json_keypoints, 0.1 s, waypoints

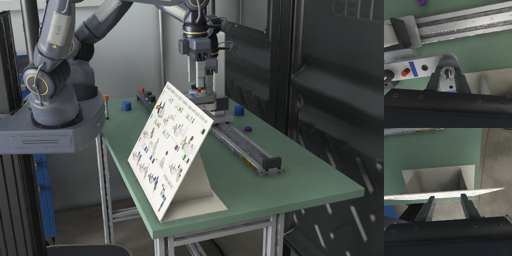R 502 -319 332, 0 0 -100, 31 -95 -1, 51. L 557 36 205, 0 2 -100, 7 -100 -2, 26. Base. Camera 471 -1604 664, 1 94 -34, 100 -2 -2
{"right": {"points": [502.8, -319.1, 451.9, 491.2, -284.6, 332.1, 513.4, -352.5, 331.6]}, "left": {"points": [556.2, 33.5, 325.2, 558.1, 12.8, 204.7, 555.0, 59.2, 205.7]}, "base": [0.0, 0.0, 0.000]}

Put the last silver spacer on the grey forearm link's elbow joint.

{"right": {"points": [502.8, -318.8, 452.0, 491.2, -284.2, 332.2, 513.4, -352.2, 331.8]}, "left": {"points": [557.0, 32.5, 325.2, 558.5, 7.7, 204.4, 554.7, 63.9, 206.0]}, "base": [0.5, -0.6, -0.001]}
